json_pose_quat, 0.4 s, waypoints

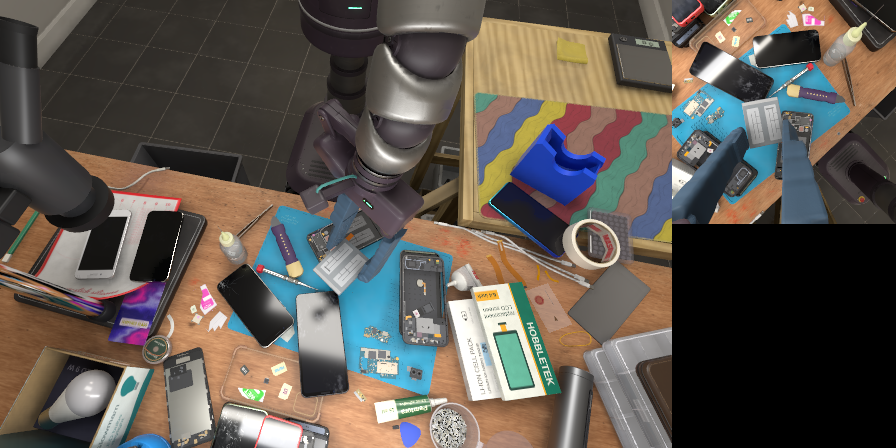R 717 108 79, 17 -19 -97, -56 -82 6, 61. Camera 938 138 617, -42 -7 -90, -21 98 2
{"arm": {"position": [0.717, 0.108, 0.079], "rotation": [0.066, 0.948, -0.290, 0.110], "gripper": 0.061}}

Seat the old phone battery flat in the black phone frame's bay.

{"arm": {"position": [0.652, 0.123, 0.072], "rotation": [0.091, 0.908, -0.402, 0.076], "gripper": 0.051}}
